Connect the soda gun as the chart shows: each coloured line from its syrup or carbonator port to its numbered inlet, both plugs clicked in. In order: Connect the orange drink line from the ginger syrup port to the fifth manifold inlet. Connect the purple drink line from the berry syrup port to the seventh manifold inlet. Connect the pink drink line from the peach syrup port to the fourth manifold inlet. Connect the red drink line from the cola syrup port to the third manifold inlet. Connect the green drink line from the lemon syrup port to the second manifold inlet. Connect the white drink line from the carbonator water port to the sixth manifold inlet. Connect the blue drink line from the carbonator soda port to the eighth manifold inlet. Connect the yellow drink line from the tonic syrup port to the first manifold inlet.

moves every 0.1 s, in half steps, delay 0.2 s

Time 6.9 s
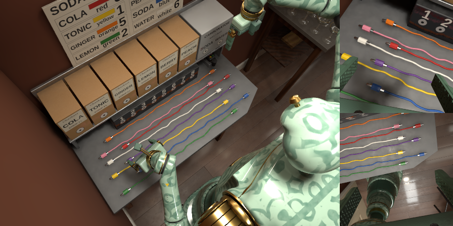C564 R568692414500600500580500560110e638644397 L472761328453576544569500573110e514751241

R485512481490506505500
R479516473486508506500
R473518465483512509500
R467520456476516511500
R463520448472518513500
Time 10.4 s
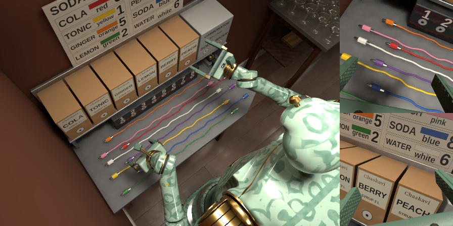C564 R533717416420509560552458575110e641741370 L472761328453577544569500573110e514751241

R569598487446534489500e506524452
R570590482450534487500e506520454
R567578477457532488500e505516459
R565570473461530489500e507516460
R562560473467526489500e504514463
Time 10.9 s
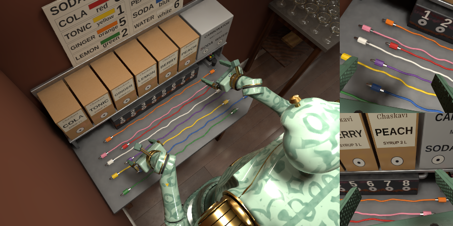C564 R551743413443549566572490569110e644747357 L472761328453576544569500573110e514751241

R555552475473524489500e504510469
R551544476475522488500e504506471
R544534478480518490500e502506474
R536526481485514492500e502506480
R528520484490512493500e501506484
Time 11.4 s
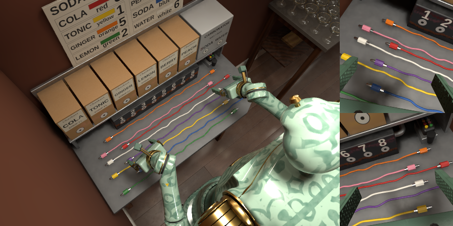C564 R566757406463570561585500552110e646750348 L472761328453576544569500573110e514751241

R521514489491508495500e499502489
R514508494494504497500
R507502495497502497500
R501500499
hold
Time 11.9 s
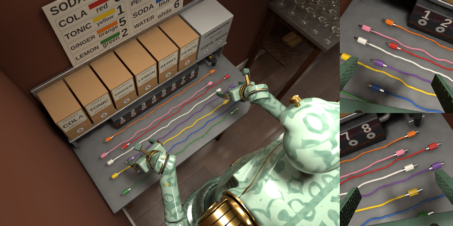C564 R572761403470576557589500545110e647751344 L472761328453576544569500573110e514751241

hold
hold
B503500500
B510500500
B517501500
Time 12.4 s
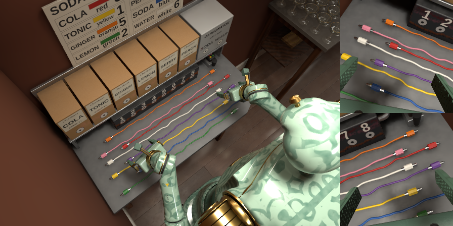C564 R572761403471577557589500545110e646751344 L472761328453576544569500573110e514751241

R499502504 B522501500
B524501500
B521501500
B514501500
hold
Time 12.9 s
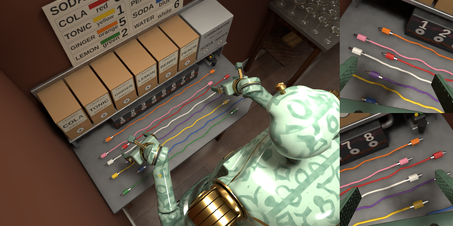C564 R566762411471577557589500545110e641751351 L466762336453577544569500573110e508751248

hold
hold
hold
hold
hold
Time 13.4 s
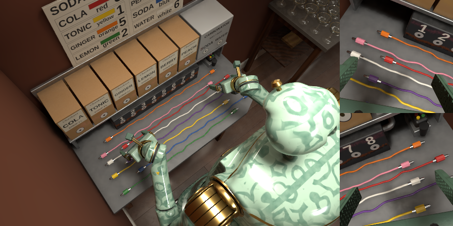C564 R564761413471577557589500545110e638751353 L464761338453576544569500573110e506751251

hold
R505504513500508500490 L489504501500494500488
R508510526500516500472 L472512504500488500464
R511514542500526500500 L455520508500480500500
R515516552500532500481 L445526510500476500476
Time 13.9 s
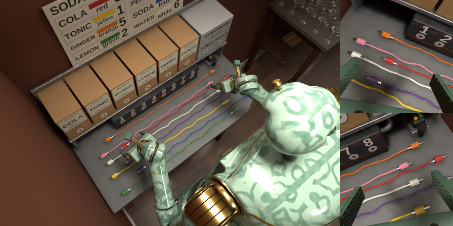C564 R565762415474577558591500542086e638752354 L462762338452576543566500575089e506751252

R520520558500536500500 L440536513500474500500
R519526560501538501483 L437544519500472500490
R513532560503538500500 L443550524501476501500
R506540562501538499494e457496526 L451554531501482501500
R493552561500534500500 L459554533500486500500
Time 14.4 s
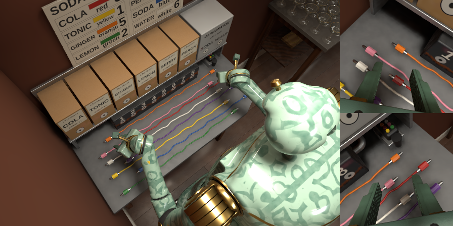C564 R569768430492577564599500512046e629752355 L447772342444577530548500588041e504752261

R482560559501528501500 L465554536500490500500
R477564552501522501500 L470550533500492500500e479490532
R475560542500516500500 L477546528501494501503e480488528
R478550534500512500500 L481538521501496501500
R483538525501508501500 L487526515500498500496
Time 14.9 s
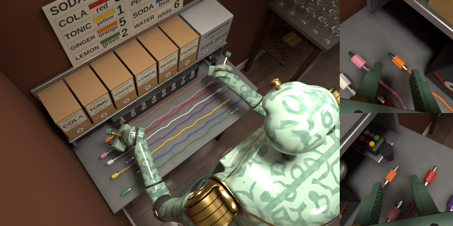C564 R566784445510577563599500484040e617750363 L436786351440577524537500593042e499750271

R492522512501504501500 L493512507
R497506503 L499504501
hold
hold
hold
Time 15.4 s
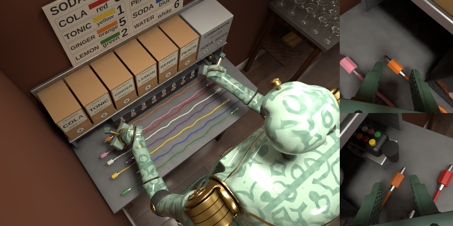C564 R563791450514576563598500479040e611747368 L434791354440577523536500593040e497748275

hold
L492510503500496500500
L482522508500492500500
L481532509500492500500
L485534505
L490532502501498501500
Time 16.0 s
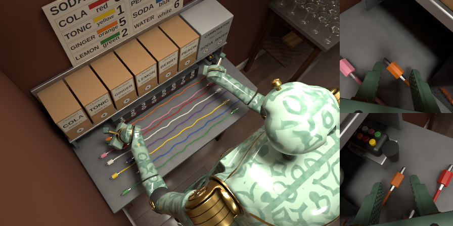C564 R563791450513576563598500479040e611747368 L431795355439577521532500595040e496747278

L493524502501498501500
L499514499500492500500
L504504493500484500503
L506498487500476500500
L509498484500470500493
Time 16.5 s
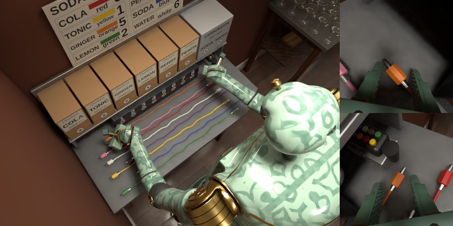C564 R563791450513576563598500479040e611747368 L429801356438576517527500596041e495746282

L510500482500464500500
L510500482500464500500
L510498482500466500500
L509500481500466500500
L508500485500472500500
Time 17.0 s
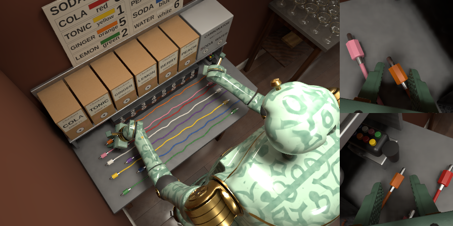C564 R563791450513576563598500479040e611747368 L432801351436576499498500600036e501746289

L505498491500482500503
L503498494499490501500
L503500497500496500497
hold
L500500500500500500466
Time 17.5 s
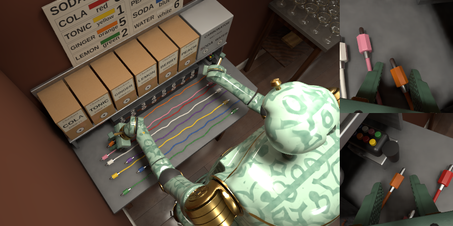C564 R563791450513576563598500479040e611747368 L433801349437576487479500598038e504745295

L500498500
hold
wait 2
L500500500500500500514
L500500500500500500508
Le494502495
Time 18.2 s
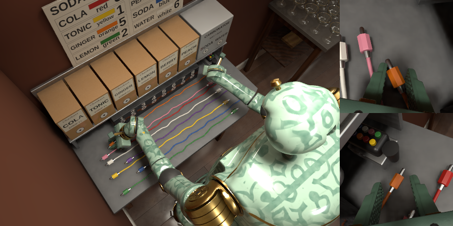C564 R563791450513576563598500479040e611747368 L433801349437576487479500598028e504745295

hold
L501492499
L501480499
L507470501
L519464503
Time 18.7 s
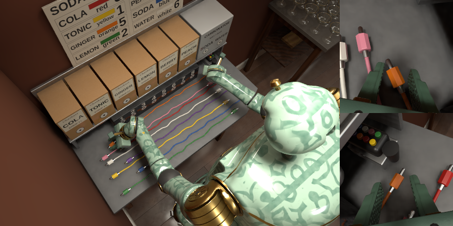C564 R563791450513576563598500479040e611747368 L433801349437576487479500598036e503745294

L524466506
L523472505
L516482503
hold
hold
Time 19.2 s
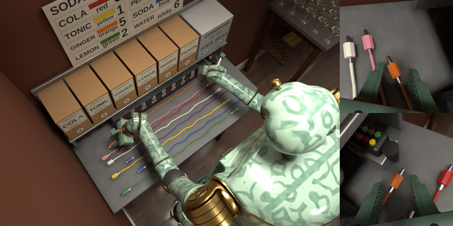C564 R563791450513576563598500479040e611747368 L437792350437576487479499598036e508747294

hold
hold
R500514508 L501498499
R499528516
R499536518
R498538517500498500500
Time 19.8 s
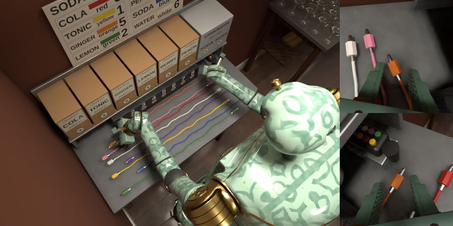C564 R563792450513576563598500479040e610747369 L438791350437576487479500598036e509747294

R499534513
R499524507499500501503
R503514500499506501500
R505504494500512500494
R508500491500520500500
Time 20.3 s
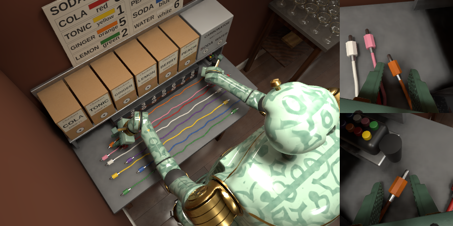C564 R562801454513577563598500480043e608745372 L438791350437576487479500598036e509747294

R511500488500526500500
R511500488500528500500
R511500488500526500497e476490503
R508498491500520500507e482492502
R505498494500514500500e486494501
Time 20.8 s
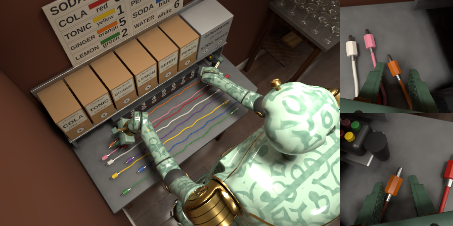C564 R565802452525577559592500461037e602744371 L438791350437576487479500598036e509747294

R503500494500508500500e490498499
Re496500502
R501498499
R501498501500500500466
hold
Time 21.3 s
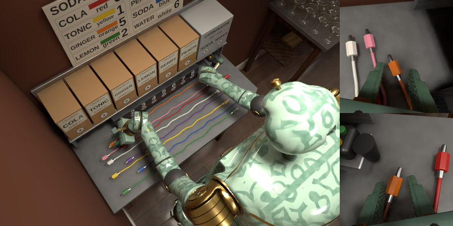C564 R566802451531577556587500451034e599743371 L438792350437576487479500598036e509747294

hold
hold
hold
hold
L499502501500506500504
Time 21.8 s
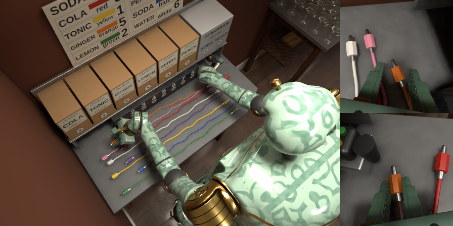C564 R566802451531577556587500451017e599743371 L438791350437576487479500598036e509747294

L496504504500512500503
L492512506500514500500
L492522506500514500500
L492530503500510500500
L493532499
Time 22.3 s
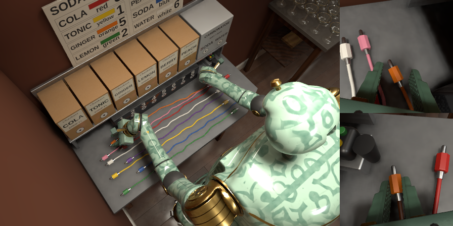C564 R566802451531577556587500451017e599743371 L437794351436576492487500599039e508747292

L494528500500502500500
L496522499500500500503
L501514496500492500500
L505504494500484500495
L508500491500476500500
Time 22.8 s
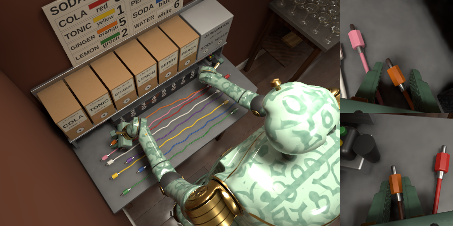C564 R566802451531577556587500451017e599743371 L435801351436576493489500599042e505747292

L509498487500470500500
L508498488500474500500
L507498493500480500500
L504498496
L503500497500496500503
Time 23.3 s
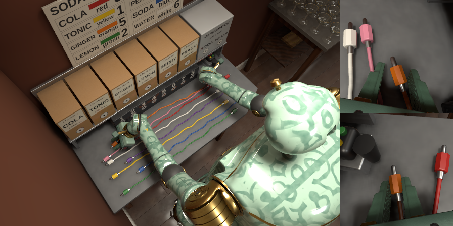C564 R566802451531577556587500451017e599743371 L437801348439576479468500595036e507744298

hold
L500498500500500500462
hold
hold
hold
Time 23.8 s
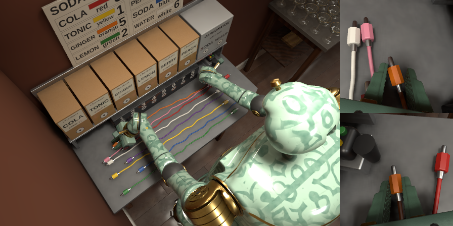C564 R566802451531577556587500451017e599743371 L437801348439576477465500594018e507743300

hold
hold
R502476491 L504484496e502506489
R506452481500498500500 L508466491500502500500
R511432473500486500500 L516446488500510500500
R514420467501474499500 L522434488500520500500
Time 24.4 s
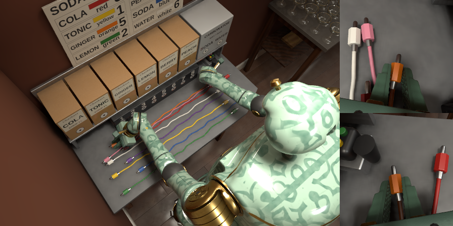C564 R566800450531577556587500451017e600744370 L438800348439576477465500594017e507744299

R515420465501466499500 L522432490500528500500
R510426466500462497500e555520475 L518438495499532501500
R502432464500462497500e551514482 L515444495499532501500
R495438461499462499500 L517448496497532500500
R483446450500462500500 L518450501500534500500e500508465
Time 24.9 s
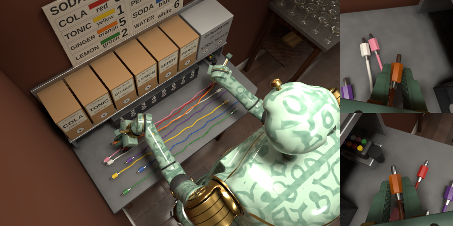C564 R568781442517577562596500474017e613751360 L443784345436577490484499599017e514750289

R470456438500462500500 L518452501500534500500e495508466
R453470427500462500500 L520458505500532500500e494506473
R438482417500464500500 L522462512500532500500
R429492411500466500500 L526464519500532500500
R426496409500468500500e489504476 L527466521500532500500
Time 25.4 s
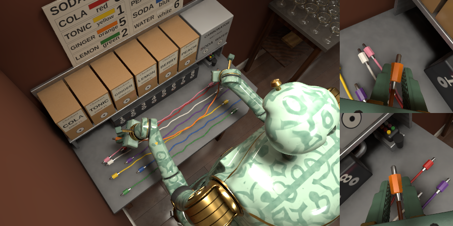C564 R564768429497577564600500505017e621753354 L447772345436576508512500599017e515753280

R425496410500470500500e485502481 L527468524500532500500
R426498414499470499500e481500483 L530470530500534500500
R422504419497470500500e477500487 L530474535500534500500
R416514426499470501500e473498497 L530476538500532500500
R411532446500474500500e468496511 L532478539500532500500
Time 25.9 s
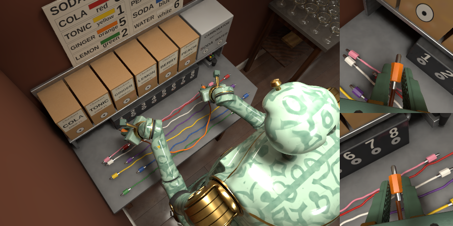C564 R542766403477577560593499537018e617754347 L455762352442576528544500590017e513753277

R411548468500478500500e464492524 L532482542501532499500
R416562491499482501500e465488536 L528488547501534499500
R424570509499488501500e465484541 L524498551500532500500
R432572525499492501500 L513514555500526500500
R444564533499494501500 L501526555501518499500
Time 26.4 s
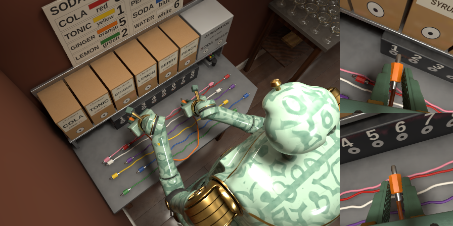C564 R519776391465577554583499556018e608752351 L464757363453576545569500572017e509752279

R458552535 L492528547501512499500
R473536530 L493524534500508500500
R488518519 L495514517
hold
R501500501
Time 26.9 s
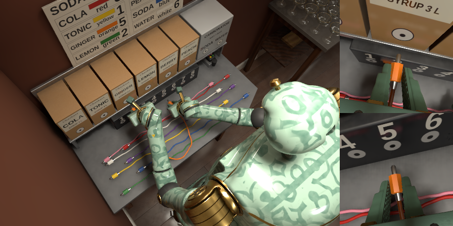C564 R505792399462577552580499560017e598747359 L464763376461577551580500560017e503749283

hold
hold
hold
R495496514 L493496507
R490492526 L484492518
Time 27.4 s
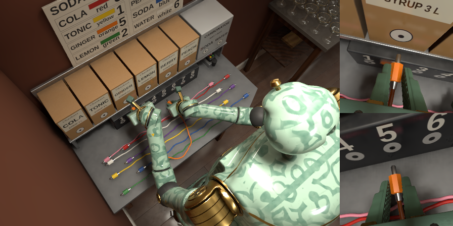C564 R505793400462577551580500560017e597747360 L464763377461576552580500560017e502749284

R484494529 L481492524
R484496526 L481494524
R486498522 L483496519
R487498520 L487498518
R488498519 L487498518
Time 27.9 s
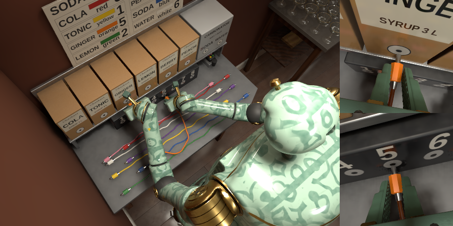C564 R501792406462577551580500560017e594744363 L460762382461577551580500560017e500746288

R486498522 L487498520
R484498523501500501500 L486498522
R483500525 L487500523
L487500520
R487500518 L492500515
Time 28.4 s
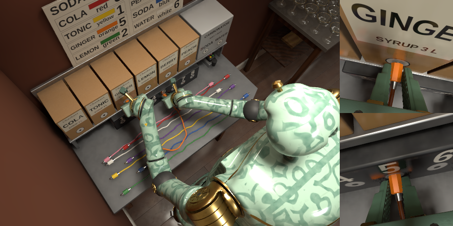C564 R499792409462578551580500560018e589741365 L457762385462577551580501560017e498744292

R492500509 L500500506
R500500500e514506502 L506500497
R501500499 L507500495
hold
hold
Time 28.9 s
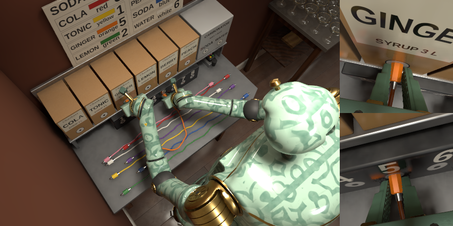C564 R499792409462577551580500560017e590742366 L457762386461577551580501560018e498744292

R499498501 L504500501
R497498503500500500514 L502500504500500497514
R497498503500500500512 L502500504500500497513
R499500501 L500500503500500500500
hold
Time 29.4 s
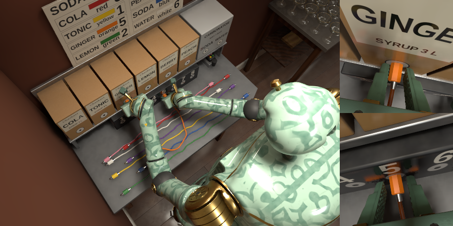C564 R499792409462577551580500560031e590742366 L457762386461577552580500560032e498744292

R501496496 L501496496
R509482487 L508484488e498502493
R519464476 L514472478
R531448463 L527462465
R537438453 L537458450
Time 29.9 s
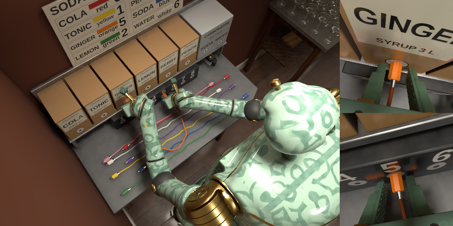C564 R500789408462577551580500560029e591742365 L458760385461576552580500560031e498744292

R549432452500502500500 L538466437500492500500
R560430460500506500500 L533478430500484500500
R576436482501514499500e536522463 L521496432499474499500
R587442503501522499500e535518467 L511510437499468499500
R597450523501526499500e534514469 L503520443499466501500
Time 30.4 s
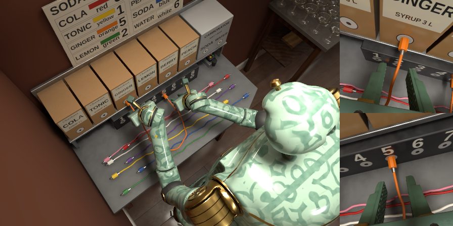C564 R513772397462577552581501558029e601749356 L466752369458576549575500566031e506749285

R599460536501530499500e531512472 L499522448499466501504
R601470543500532500500e529510477 L499526448500464500500
R604480546499534499504e527508479 L497526449500464500500
R606492547500538497500e529506480 L495528452500466500500
R603504544501540499500e529506483 L493528454500466500500
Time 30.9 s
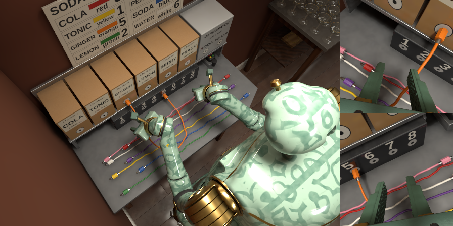C564 R538761404476577560593501536029e610753349 L466758354445576533551499586035e517753279

R598512543501540499500e529506486 L493528454497466500500
R595520541501540499500e528504487 L494528456497466500503
R588528540501540499500e525502490 L495530461500466500500
R583534537501538499500e519502493 L497534459500466500500e511502488
R574538532500538500500e514500494 L495538463500466500496e505500488
